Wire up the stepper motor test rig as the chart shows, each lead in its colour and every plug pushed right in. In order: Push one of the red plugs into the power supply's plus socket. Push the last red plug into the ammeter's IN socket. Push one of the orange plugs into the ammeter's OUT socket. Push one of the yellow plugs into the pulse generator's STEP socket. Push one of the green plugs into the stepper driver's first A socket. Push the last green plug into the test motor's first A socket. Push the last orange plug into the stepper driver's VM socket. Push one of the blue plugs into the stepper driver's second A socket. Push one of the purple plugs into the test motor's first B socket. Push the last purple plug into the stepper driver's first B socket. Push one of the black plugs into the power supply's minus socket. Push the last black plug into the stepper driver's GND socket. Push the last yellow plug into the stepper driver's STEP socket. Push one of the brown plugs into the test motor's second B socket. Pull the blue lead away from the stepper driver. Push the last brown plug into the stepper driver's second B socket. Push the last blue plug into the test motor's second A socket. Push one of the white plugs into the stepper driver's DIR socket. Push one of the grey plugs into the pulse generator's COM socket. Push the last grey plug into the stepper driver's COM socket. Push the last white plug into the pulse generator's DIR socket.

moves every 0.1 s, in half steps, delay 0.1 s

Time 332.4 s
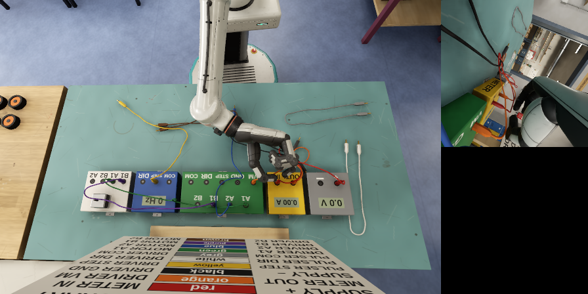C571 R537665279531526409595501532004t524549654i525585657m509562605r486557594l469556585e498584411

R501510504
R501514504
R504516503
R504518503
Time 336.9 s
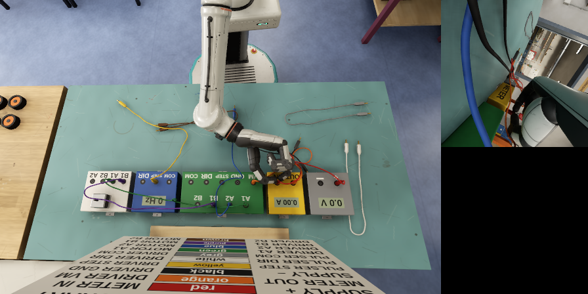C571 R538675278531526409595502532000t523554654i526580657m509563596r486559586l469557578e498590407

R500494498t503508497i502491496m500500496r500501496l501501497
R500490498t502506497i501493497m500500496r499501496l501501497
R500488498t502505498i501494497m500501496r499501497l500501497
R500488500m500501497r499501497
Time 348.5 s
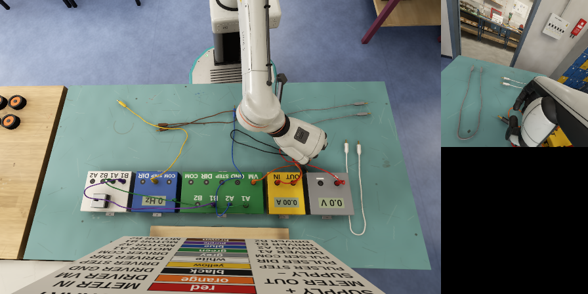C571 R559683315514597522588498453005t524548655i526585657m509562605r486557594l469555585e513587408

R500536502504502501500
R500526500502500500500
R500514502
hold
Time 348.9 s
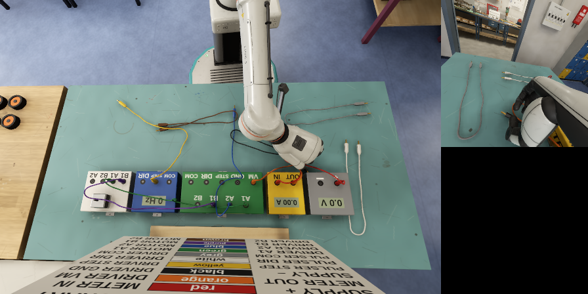C571 R560690315514596526588501452005t524548655i526585657m509562605r486557594l469555585e513591406

hold
R498498502
R500500502
R504502503
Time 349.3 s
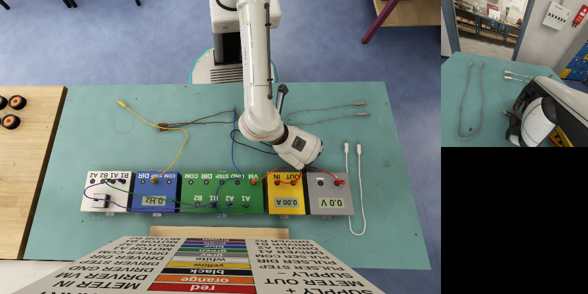C571 R560690315514596526588500452005t524548655i526585657m509562605r486557594l469555585e513591406

R508502503
R509502510
R508502513
R506502513
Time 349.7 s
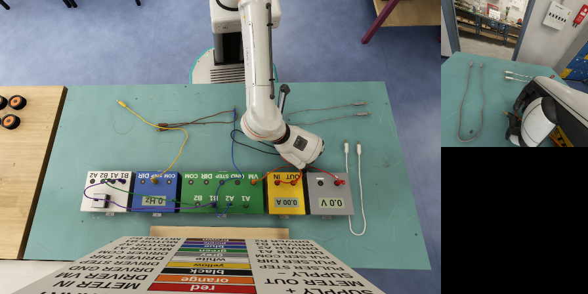C571 R562691317514596526588500452005t524548655i526585657m509562605r486557594l469555585e514590407

R504504511
R502508511
R503510509
R499510504
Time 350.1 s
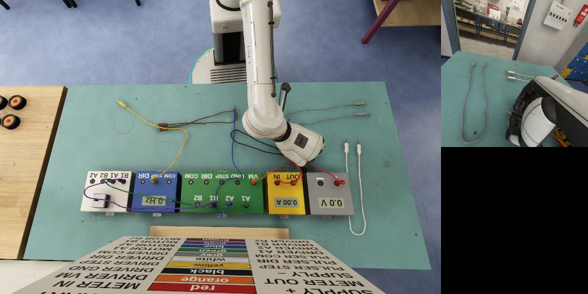C571 R563693319514596526588500452005t524548655i526585657m509562605r486557594l469555585e514589407

R496508501
hold
hold
hold
R498500500500502500500
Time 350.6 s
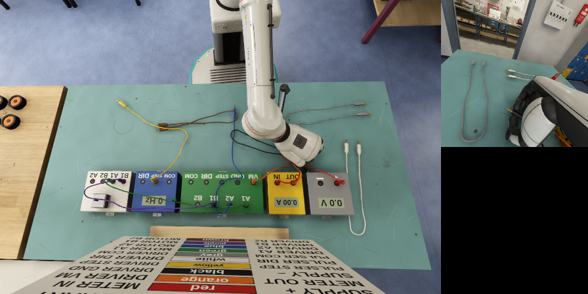C571 R562694319514596526588500452005t524548655i526585657m509562605r486557594l469555585e514589407

R498500500500506500500
R496500497500508500500
R497498493500508500500l501500500
R497500493500508500500
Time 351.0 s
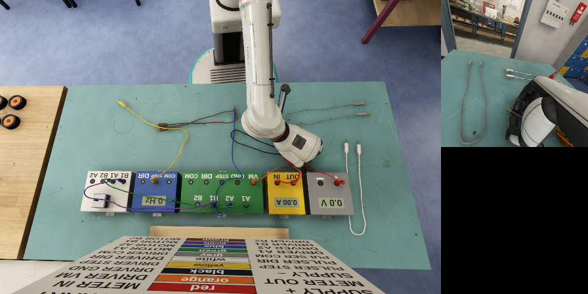C571 R562695317515596525585501447005t524548655i526585657m509562605r486557594l470555585e514589407

R499500494500510500500
R499500496498508500500
R500498498498504500500
R500498500
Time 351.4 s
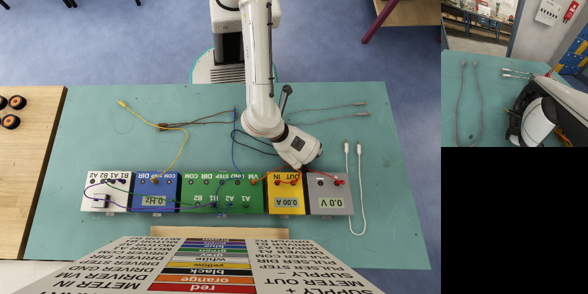C571 R562695316517596524582500443005t524548655i526585657m509562605r486557594l470555585e514588408

R500498502500502500500t501500500
hold
hold
Rt500503500i500496500
Rt500505500i500494500
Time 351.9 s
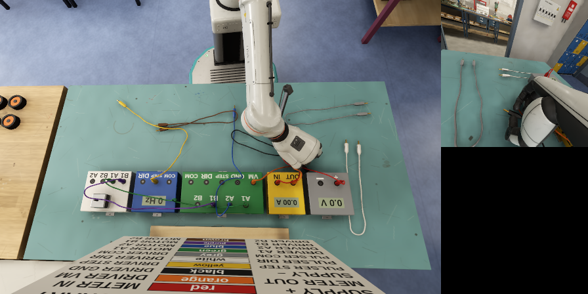C571 R562695316517596524581500442005t525548655i526585657m509562605r486557594l470555585e514588408

hold
Rt500504500i501494500
Rt500503500i501494499
Rt500499499i500498498
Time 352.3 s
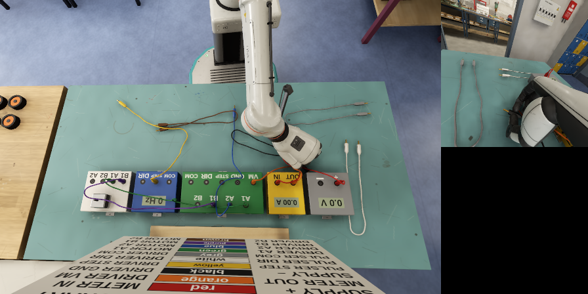C571 R562695316517596524581500442000t525553655i526580658m509562605r486557594l470555585e514588408

Rt500503498i500495497m500500498r500501498l500501498
Rt500505497i501495497m500500495r500500496l501500496
Rr500500496l501500496
Rm500500495r500500496l501501496
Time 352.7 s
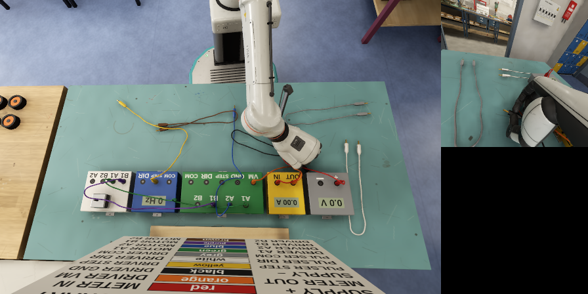C571 R562695316517596524581500442000t525553654i526577656m509562602r486557591l470556582e514588408

Rt500503499i500497499m500500496r500500496l500500496
Rt500502499m500500496r500501496l500501497
hold
Rr499502499
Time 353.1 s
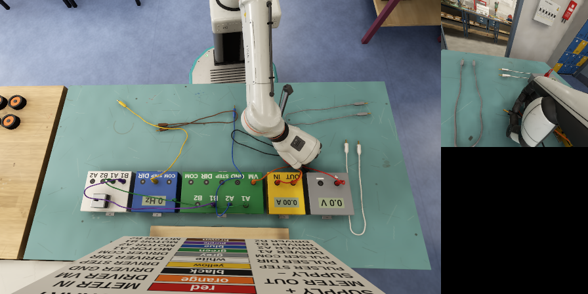C571 R562695316517596524581500442000t524553654i526577657m509562597r486557586l470557578e514588408

hold
hold
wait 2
R498492502
R498484502
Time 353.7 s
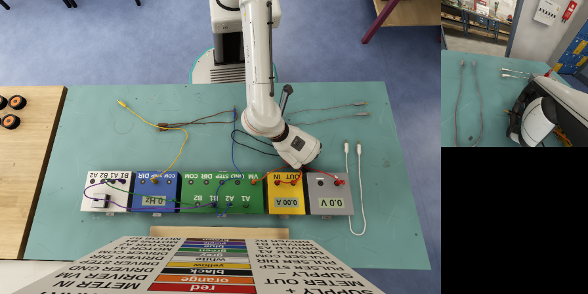C571 R562695316517596524581500442000t524552654i526577657m509562596r486559586l470557577e514588408

R498478502
R498478502
R498480502
R500482500
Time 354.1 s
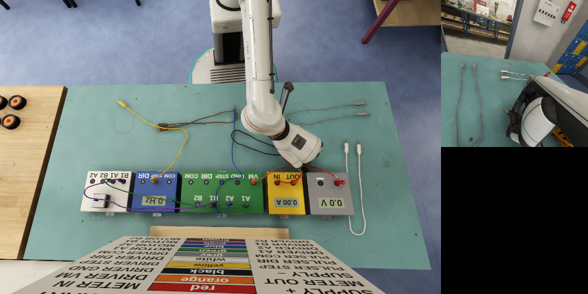C571 R562691316517596524581500442000t524552654i526577657m509562596r486559586l470557577e514586409

R500488500
hold
hold
R500486502498498500500t500504499m500500501
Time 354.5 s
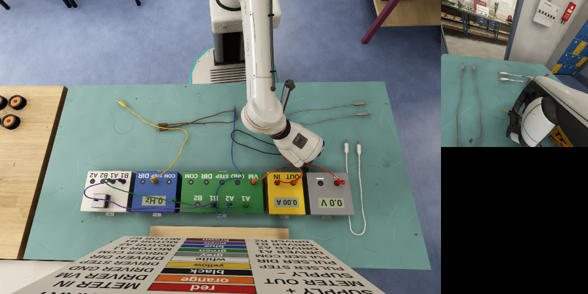C571 R562689316517596524581500442000t524552654i526577657m509562596r486559586l470557577e514586409

R501474504494496499500t501505498i501495498m500501498r500501498l500501498
R499466504488492496500m500501496r500501496l500501497
R500466502483488495500t500506498l500501497
R500466502479486494500t500506497i501494497m500501496r500501497l500501497
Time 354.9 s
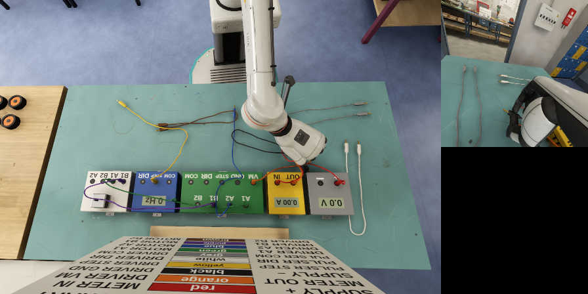C571 R562684316517597518584495446000t525553655i526577657m509563593r486559583l469558575e513581412

R502466502479486494500i501495497m500501497r500501497
R500466500477486494500t501507497i501494496r500502498
R500470500477486494500t501505497i501495497m500500499
R502472498477486494500t501507497i501494497
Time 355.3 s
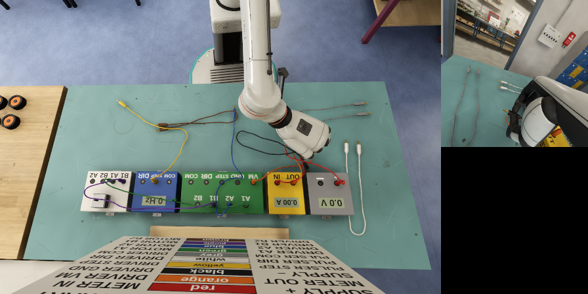C571 R563677314520598503589483457000t525553655i526577657m509564590r486561580l469559573e512576417

R504476499476488496500t501508496i502493496
R502478498476488496500t501509496i502492496r499500499
R498480498476488496500t501510496i502490495
R499480496476488496500t501509496i501492495
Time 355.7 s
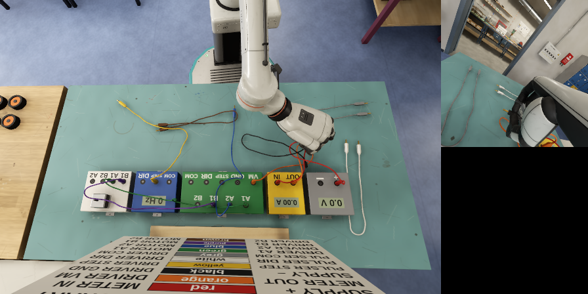C571 R564672313523596486592474471000t525553655i527577657m509564589r486561580l469559573e511573420

R501480494476490498500t501510495i501491495
R501482494476490498500t501511495i501490494
R499482492476490498500t501510495i501491495m500500499
R499486492476492500500t501509496
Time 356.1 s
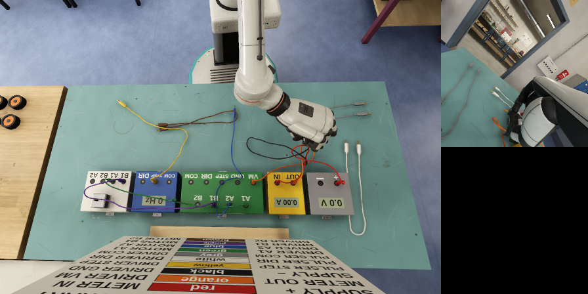C571 R564668310527592471593468484000t525553655i526577657m509564589r485561580l469559572e510571422

R502484490474492500500t501507496i502493496
R503486492474492500500t500506497i501494497l500501499
R503486492475494502500
R503488492475494502500t500505497i500495497
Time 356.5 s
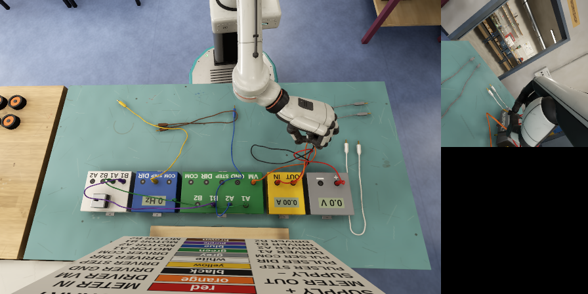C571 R565665306528584454594466496000t525553655i526577657m509564589r485561579l468560572e510569424

R504490490475494502500l501500500
R504492487475494504500t501506497
R504494487475494504500
R504496487475496504500
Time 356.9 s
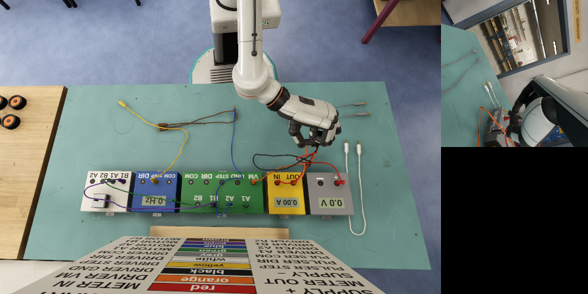C571 R566662303529575441595469506000t525553655i526577657m509564588r485561579l468560572e511569424

R505496485475496504500t501507497i501494497
R505496485475496504500t501506498i501495498
R503498482475496506500t501506497
R503500480475498506500i501495497
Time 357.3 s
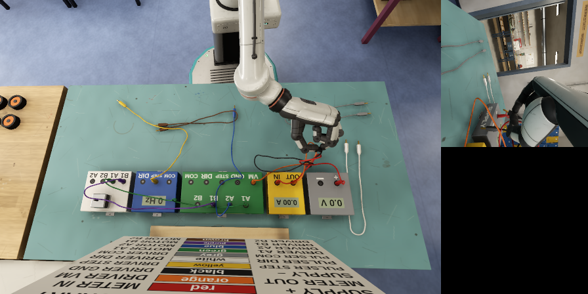C571 R567661298528563428595474515000t525553655i526577657m509564588r485561579l468560572e511570423

R503502480475498506500
R505504481474498508500t501507497i501494497
R508506479476498508500t500506497i501495497
R508508479476498508500
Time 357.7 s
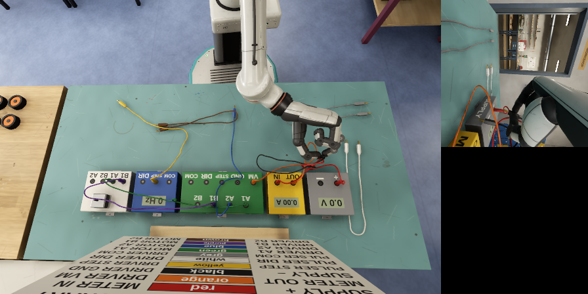C571 R568661292526550418596483521000t525553655i526577657m509564588r485561579l468560572e513572421

R508510479476500510500i501494497
R506510477476500510500
R506514475478500509500
R507516471483500507500
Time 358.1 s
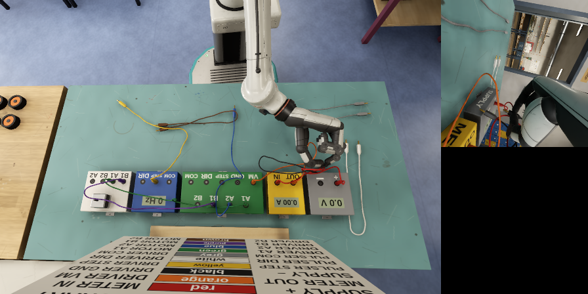C571 R570664286524537410597495524000t524553655i526577657m509564588r485561579l468560572e514576417

R507518471487500506500
R506516477491500503500t501507497i502493497
R505512483496500499500t501509496i502492496
Rt501507497i501493497
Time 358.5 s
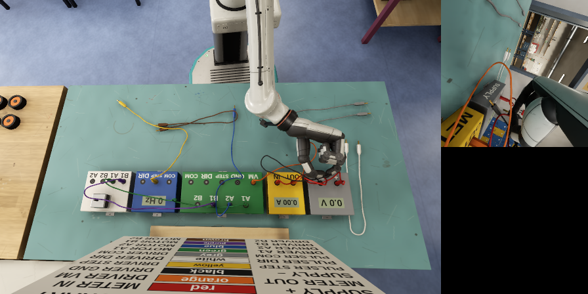C571 R572667280523530407597500524000t525553655i527577657m509564588r485561579l468560572e516582413

R500500500t500506497i500495497
hold
hold
hold
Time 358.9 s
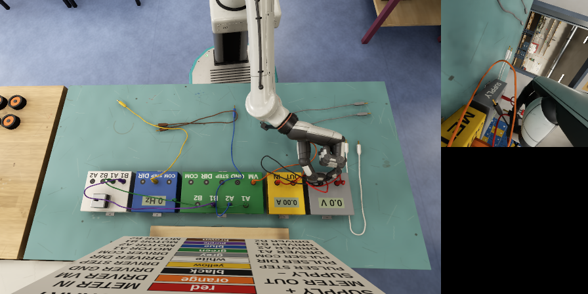C571 R572668279523530407597500524000t524553655i526577657m509564588r485561579l468560572e516582412

hold
R498498500
R498500500
R500502500498500500500
R500504500
R498506498498500500500
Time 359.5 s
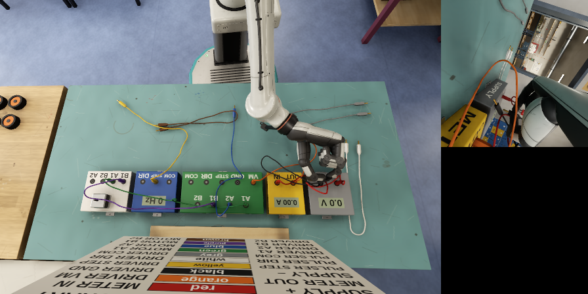C571 R572669278523529407597500524000t524553655i526577657m509564588r485561579l468560572e516583412

R498508498
R498510500498500502500
R498510500496500501500
R498508500498500500500
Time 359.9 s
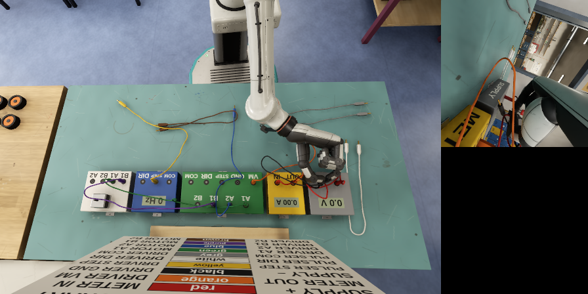C571 R572671278523528407597501524000t524553655i526577657m509564588r485561579l468560572e516585410

R500506500
R500502502
R500502502
R500502502
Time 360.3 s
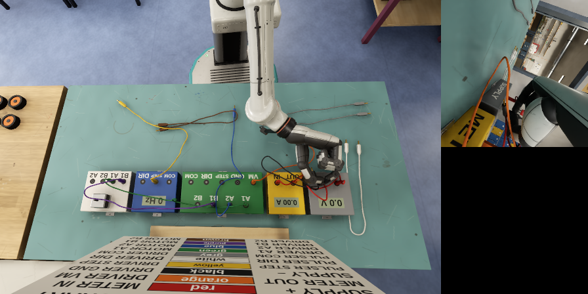C571 R572672278523528407597501524000t524553655i526577657m509564588r485561579l468560572e516585410

R500502502
R498502502
R498502502
R498504500
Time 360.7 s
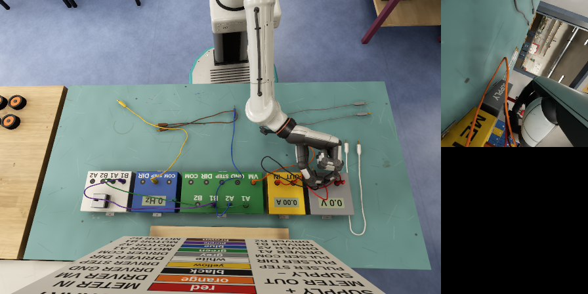C571 R572673278523528407597501524000t524553655i526577657m509564588r485561579l468560572e516586409

R500504502
R500504502
R500502502i501494497
hold
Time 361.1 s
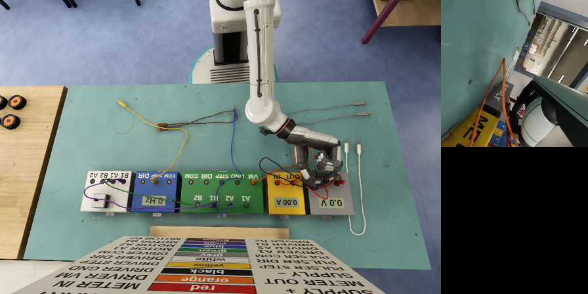C571 R572674278523528407597501524000t524553655i526577657m509564588r485561579l468560572e516586409

R498500502
hold
hold
hold
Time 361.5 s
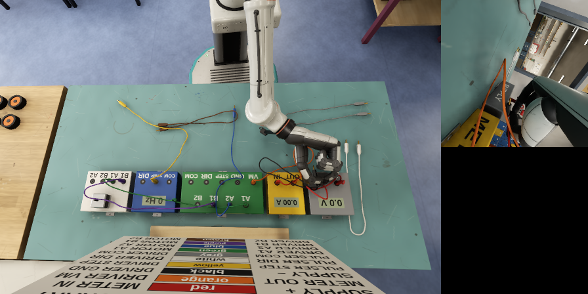C571 R572675278523528407597501524000t524553655i526577657m509564588r485561579l468560572e516587409

Rt501510496i502491496m500500502r500500501l501499501
R500502502t502514493i503486492l501499502
R500504502t503518491i504483490m500500501l501500501
R498508502t503520489i504481488
R498510502t504522488i505479487m500500499r500500499
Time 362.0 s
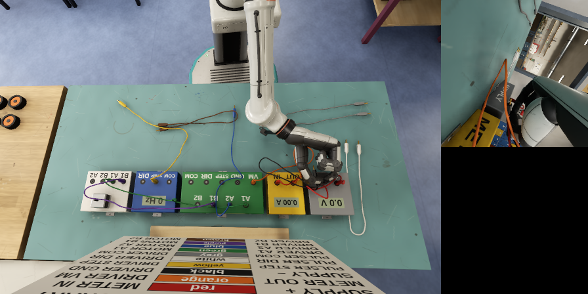C571 R572675278523528407597501524000t524554655i526577657m509564590r485561580l469559573e516587409

R498512502l500500499
R498510502
R498512502r500501499
R498514502
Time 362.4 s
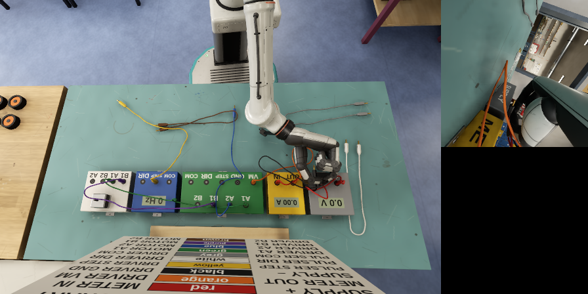C571 R572677278523527407597501524000t524554655i526577657m509564589r486561580l468559572e516588408

R498514502
R497514504
hold
hold
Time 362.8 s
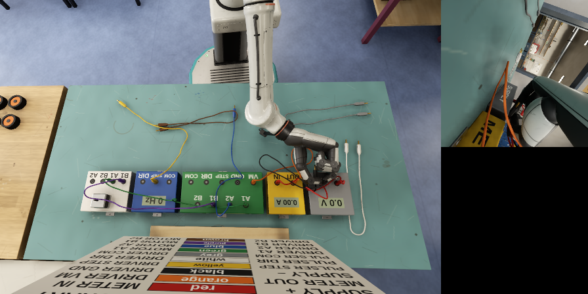C571 R572678278523527407597501524000t523554655i526577657m509564589r486561579l468559572e516588408

hold
hold
hold
hold
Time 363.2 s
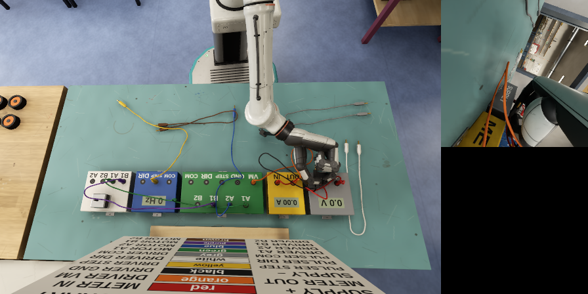C571 R572678278523527407597501524000t523554655i526577657m509564589r486561579l468559572e516588408

R497506504t504520489i504480488
R497504504t503516492i503484491m500501499
R497502504t502512494i502488493
R497502504t501510495i500489494
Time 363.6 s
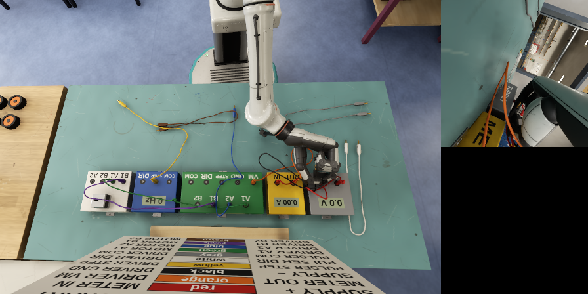C571 R572678278523527407597501524000t524554655i530578658m509564589r486561579l468559572e516588408

R497498504t502508496i499490494
R498492502t503506497i502492496
R498490502t502504498i501495497m500499501l501500501
R498490502i500495498m500498504r500499503l502499503
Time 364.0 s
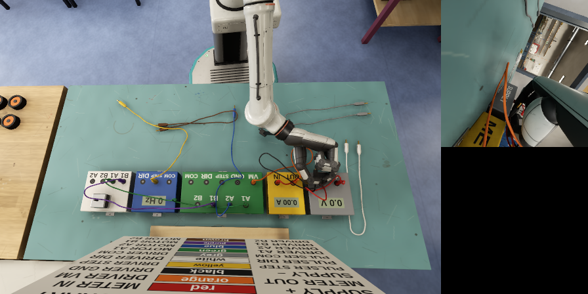C571 R572678278523528407597501524000t523554655i527577658m509565588r486561579l468559572e516588408

Rt501504498m500498505r500498504l502498504
Rm500499505r500498504
hold
Ri501495497
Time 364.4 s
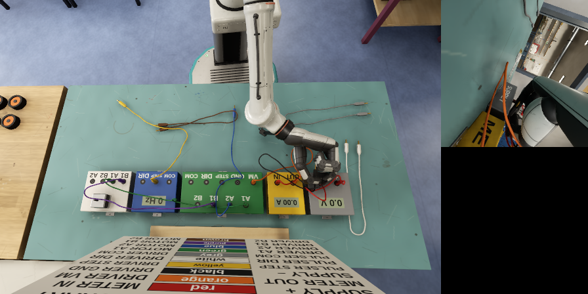C571 R572677278523528407597501524000t524553656i526577658m509562594r486559584l470557576e516588408

Rt500505498
Rm500500499r500500499
Rm500501500
Rt500502498i500499498m500500503r500499503l501499502
R498494500t500498499i500504499m500501506r500499503l500499505
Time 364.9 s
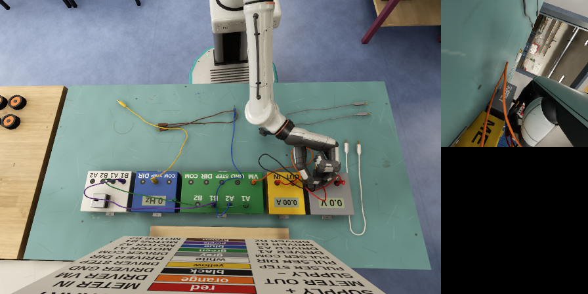C571 R572677278523528407597501524000t525553656i526577658m509563594r486559584l470557576e516588408

Rt500497499i500506499m500500505r500498509
Rt500496500l500499503
Ri499504500m499500503r500499504l500500502
Rt500498500m499500503r500500502l500500503
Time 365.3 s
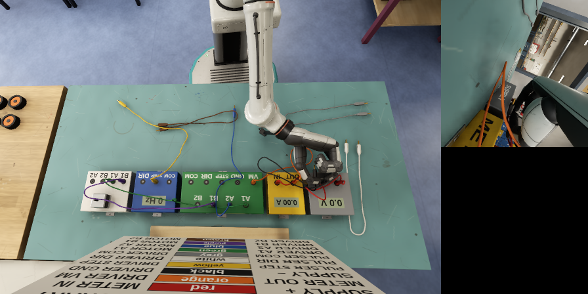C571 R572676278523527407597501524001t524550654i526583656m509563600r486557593l470556581e516588408

Rm500500503
Rm500500503
R499494504l501500501
R499490504m500499502
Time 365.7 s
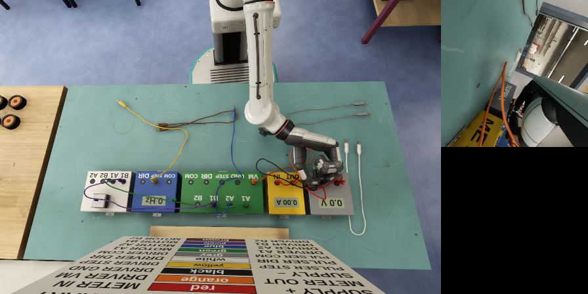C571 R572677278523528407597501524003t524549654i525585657m509562604r486557594l469556584e516587408

R500484502t500503499i500497499m500499500r500501498l501500499
R500484500m500500495r500500496l500500496
R500484502t500503499m500500495r500500496
R500488502i500498499m500500495r500500496l500500496
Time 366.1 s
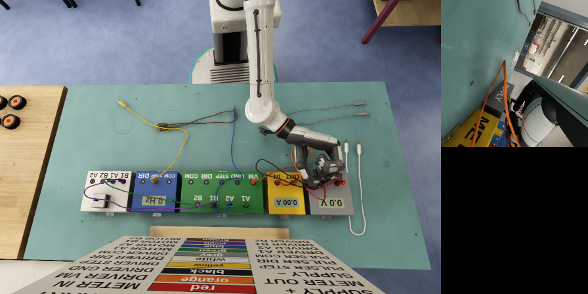C571 R572674278523527407597501524000t524551654i526583656m509562601r486557591l470556582e516586410

Rm500500496r500500496l501501497
Rt500501500m500500496r500500496l501501497
Rm500501498r500501497l500501498
Rt500500501i500500501r499502499
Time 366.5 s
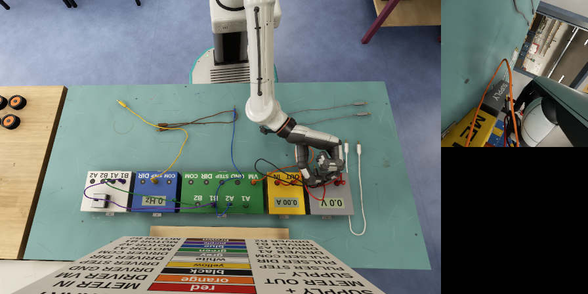C571 R572673278523528407597501524000t524553653i526581655m509562596r486557586l470557578e516585410

Rt500502500i500499500m500500502l500500501
Rt501504499i501496499m500500499r500501499l500500499
Rt500503499i500497499m500501497r500501497l500501498
Rm500501497
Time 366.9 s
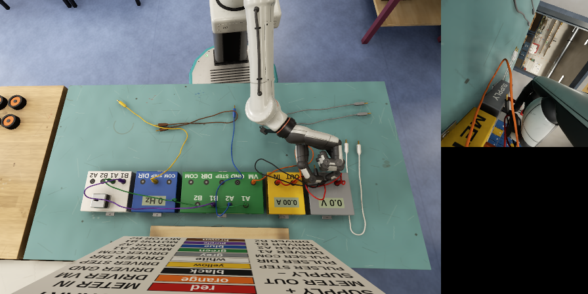C571 R572673278523528407597501524000t525554653i526579655m509562596r486559585l469557577e516585410

Ri500499500
Rt500502500
hold
Ri500498500
